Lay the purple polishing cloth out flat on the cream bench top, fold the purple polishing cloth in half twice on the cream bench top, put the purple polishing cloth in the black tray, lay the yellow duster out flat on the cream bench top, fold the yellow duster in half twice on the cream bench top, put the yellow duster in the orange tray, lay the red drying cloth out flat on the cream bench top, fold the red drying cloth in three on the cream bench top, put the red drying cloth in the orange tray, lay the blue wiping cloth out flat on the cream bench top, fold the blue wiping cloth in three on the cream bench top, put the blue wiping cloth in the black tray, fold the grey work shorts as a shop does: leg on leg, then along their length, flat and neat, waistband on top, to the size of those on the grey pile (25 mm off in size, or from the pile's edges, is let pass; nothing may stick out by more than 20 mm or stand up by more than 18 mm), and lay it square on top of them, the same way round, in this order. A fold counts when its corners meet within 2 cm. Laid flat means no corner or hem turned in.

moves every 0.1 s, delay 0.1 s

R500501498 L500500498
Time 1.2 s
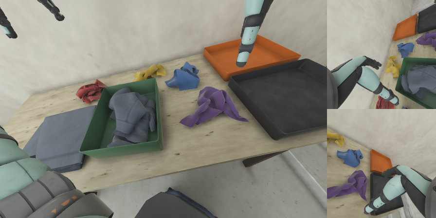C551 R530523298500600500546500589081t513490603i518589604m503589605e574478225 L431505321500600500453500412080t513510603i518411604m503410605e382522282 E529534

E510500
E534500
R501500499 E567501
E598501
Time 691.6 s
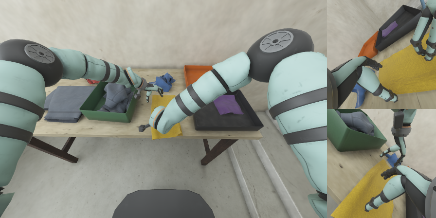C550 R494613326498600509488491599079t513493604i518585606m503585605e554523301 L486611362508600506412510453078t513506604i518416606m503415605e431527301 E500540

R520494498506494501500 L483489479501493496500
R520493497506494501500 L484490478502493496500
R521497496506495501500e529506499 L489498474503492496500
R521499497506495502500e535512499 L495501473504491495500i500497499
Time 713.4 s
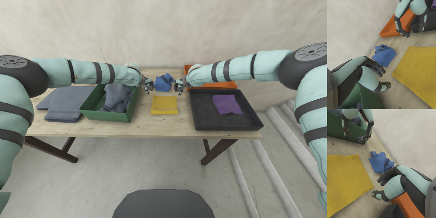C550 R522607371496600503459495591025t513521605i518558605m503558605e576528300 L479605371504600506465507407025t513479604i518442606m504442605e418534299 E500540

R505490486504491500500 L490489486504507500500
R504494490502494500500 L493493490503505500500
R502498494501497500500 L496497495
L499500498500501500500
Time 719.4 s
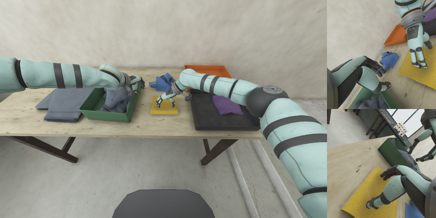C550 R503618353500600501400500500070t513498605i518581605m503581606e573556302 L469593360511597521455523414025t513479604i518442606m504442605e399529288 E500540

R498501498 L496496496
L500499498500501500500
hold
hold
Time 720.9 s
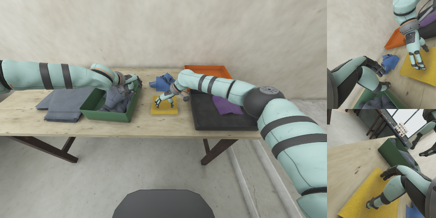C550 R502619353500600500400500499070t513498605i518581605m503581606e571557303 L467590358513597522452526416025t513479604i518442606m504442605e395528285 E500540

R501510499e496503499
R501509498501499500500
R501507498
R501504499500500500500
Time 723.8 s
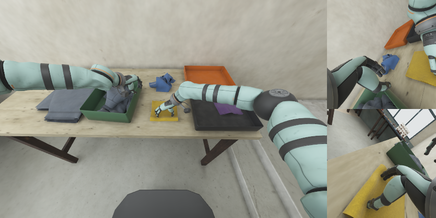C550 R502625341500600501400500499070t512498604i517581605m503581605e579558301 L467590358513597522452526416025t513479604i518442606m504442605e395528285 E500540

R501502483
R501502483t501500501
R501502483
R500502483
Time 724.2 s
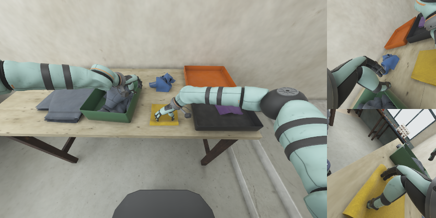C550 R502625334500600501400500499071t512498604i518581605m503581605e582556300 L467590358513597522452526416025t513479604i518442606m504442605e395528285 E500540

R500502483
R501502483i501499501
R501502483m500501499
R500503482
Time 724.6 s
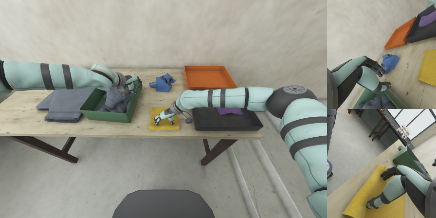C550 R502625327500600501400500499070t512498605i518581605m503581605e585554300 L467590358513597522452526416025t513479604i518442606m504442605e395528285 E500540

R500503483
R501502483t500504500i500497500m500498500
R501502482t500509501i500494501m500496501
R500503483t501511501i500493501m500495501
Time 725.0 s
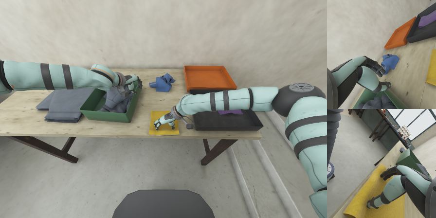C550 R502625320500600501400500499068t512500605i518580606m503580605e587551299 L467590358513597522452526416025t513479604i518442606m504442605e395528286 E500540

R500503486t501507500i500495500
R501503490t501502500i500498500m500499500
R501503494t501499500m500499500
Rt501499500i500499500
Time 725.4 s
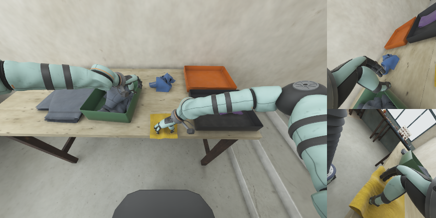C550 R502625316500600501400500499057t511506605i517576606m503576605e588549299 L467590358513597522452526416025t513479604i518442606m504442605e395528286 E500540

Rt501498500
Ri500500499
Rt501498500
Rt501498500i500501500
R501500499t501503500i500498501m500498500
R501496498t502507500i500495501m500497500
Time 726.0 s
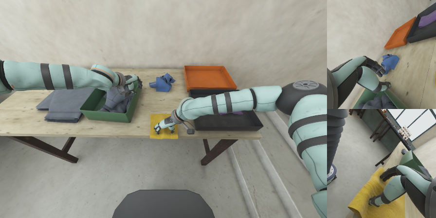C550 R502625316500600501400500499059t511504605i517576605m503576605e588549299 L467590358513597522452526416025t513479604i518442606m504442605e395528286 E500540

R500491498t501509500i500494500m500496500
R500486499500501501500i500495499
R501487499500506502500t500507499i500495499m500495499
R500502499500500500500t500497500i500500499m500498500
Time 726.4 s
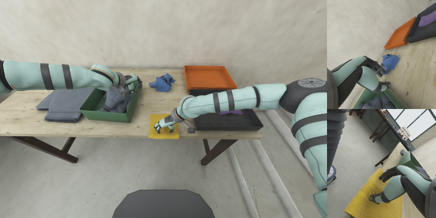C550 R502620315499600501400499501045t513513605i517569605m503572605e589545298 L467590358513597522452526416025t513479604i518442606m504442605e395528285 E500540

Rt500499499i500499500m500498500
Rt500503499i500497500m500497500
Rt501509499i500494500m500496500
hold
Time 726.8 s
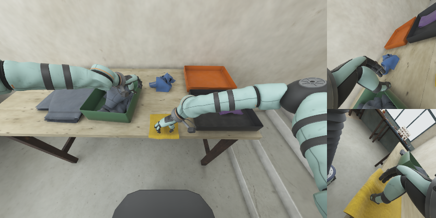C550 R502621315500600500400500499042t513514604i517567605m503569605e588547298 L467590358513597522452526416025t513479604i518442606m504442605e395528285 E500540

Rt500495500i500502500m500499500
Rt499490500i500507500m500503500
hold
Rm500503500
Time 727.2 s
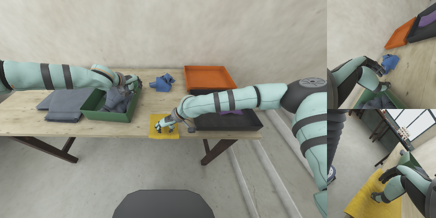C550 R502621315500600501400500499040t513514604i517566605m503567605e588547298 L467590358513597522452526416025t513479604i518442606m504442605e395528286 E500540

hold
R500500498500501500500t500498500m500501500
R501498497501504502500
R501496497501508504500
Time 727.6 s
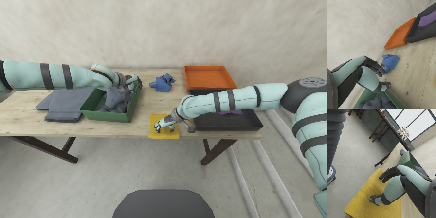C550 R502621315500600500400500500048t512509604i517570605m503570605e588547298 L467590358513597522452526416025t513479604i518442606m504442605e395528285 E500540

R502494497501512505500
R502493496501514505500
R502492494500514506500
R502493494501513507500
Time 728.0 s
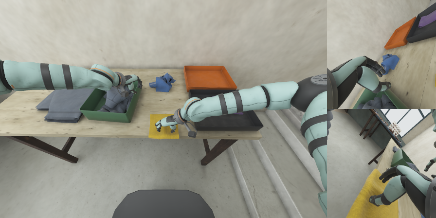C550 R502618314493600503402493516049t512508604i517570605m503570605e592544297 L467590358513597522452526416025t513479604i518442606m504442605e395528285 E500540

R502495495503513507500
R502498495504513507500
R503501495505512508500
R502503494505511509500
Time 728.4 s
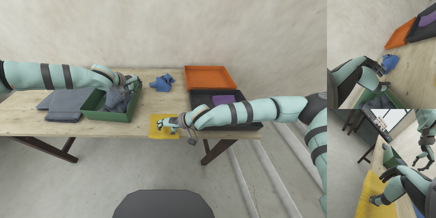C550 R503615312484598508408482535049t512508604i517570605m503570605e601554291 L467590358513597522452526416025t513479604i518442606m504442605e395528285 E500540

R502503494505512509500
R502503494506512508500
R502503494506512508500
R501503494506512508500
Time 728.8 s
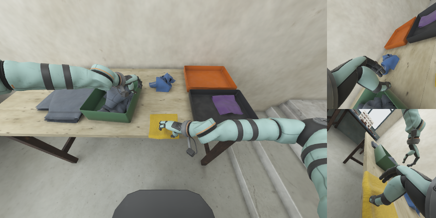C550 R504616311474595520419468549049t512508604i517570605m503570605e607571283 L467590358513597522452526416025t513479604i518442606m504442605e395528286 E500540

R500503493506512508500
R501503493506511508500
R501503493506511508500
R500505493506512508500e495533473
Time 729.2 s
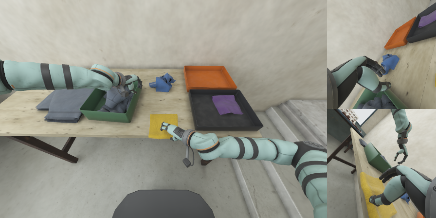C550 R504616309467589533434454559049t512508604i517570605m503570605e608587272 L467590358513597522452526416025t513479604i518442606m504442605e395528286 E500540

R500508494508512507500
R500510494509511506500
R500510494509511506500
R500510494509512505500
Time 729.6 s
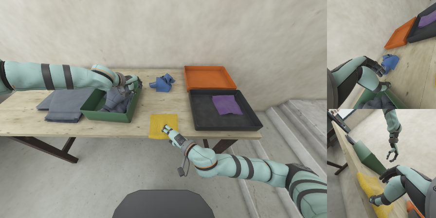C550 R504619307465581548450441563049t512508604i517570605m503570605e605602259 L467590358513597522452526416025t513479604i518442606m504442605e395528286 E500540

R500510494509512505500
R499510493509511505500e485521472
R499510493509511505500
R498510497509510505500
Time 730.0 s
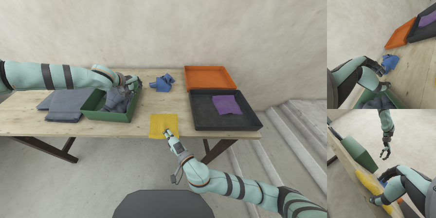C550 R504622305469571563467429562049t512508604i517570605m503570605e598613245 L467590358513597522452526416025t513479604i518442606m504442605e396528286 E500540

R497512501508508504500
R496511502506506502500
R497508502504505501500
R498505501503503501500
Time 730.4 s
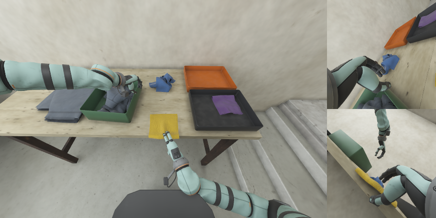C550 R503626306474561575479421557049t512508604i517570605m503570605e591619238 L467590358513597522452526416025t513479604i518442606m504442605e396528286 E500540

R500503500
hold
hold
hold
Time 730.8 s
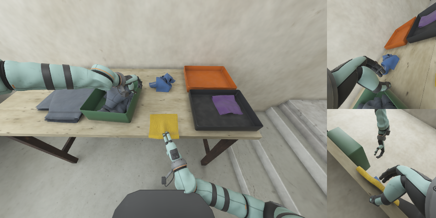C550 R503628306475559577481419556049t512508604i517570605m503570605e589620237 L467590358513597522452526416025t513479604i518442606m504442605e396528286 E500540

R499501503504503501500
R498502507508505503500
R498502508508504503500
R498501509505503502500
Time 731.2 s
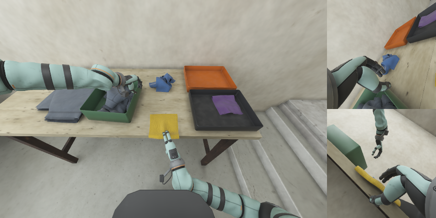C550 R502628309477551583486414549049t512508604i517570605m503570605e586621237 L467590358513597522452526416025t513479604i518442606m504442605e396528286 E500540

R498500509503502501500
R498500508
R500500505
hold
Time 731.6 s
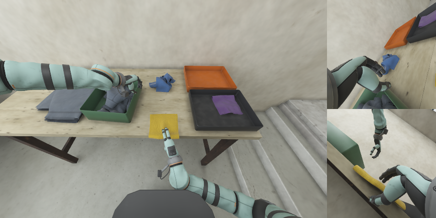C550 R501628313478549585488413547049t512508604i517570605m503570605e584621238 L467590358513597522452526416025t513479604i518442606m504442605e396528286 E500540

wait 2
R499500498t500507500i500494500m500494500
R499498497t500512500i500488500m500489500
R499498497t500512500i500488500m500488500
R500499497t500511500i500488500m500488500
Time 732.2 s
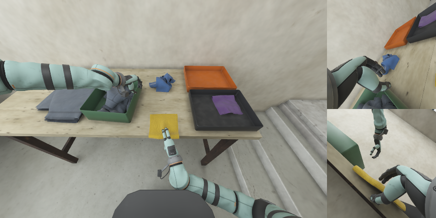C550 R501627312478549585488413547033t512516604i517562605m503562605e583622238 L467590358513597522452526416025t513479604i518442606m504442605e396528286 E500540

R500498497500500499500t500509500i500490500m500490500
R500498497t500508500i500495500m500495500
R500499497t500502500i500497500m500496500e501500503
R500499497t500503500m500498500
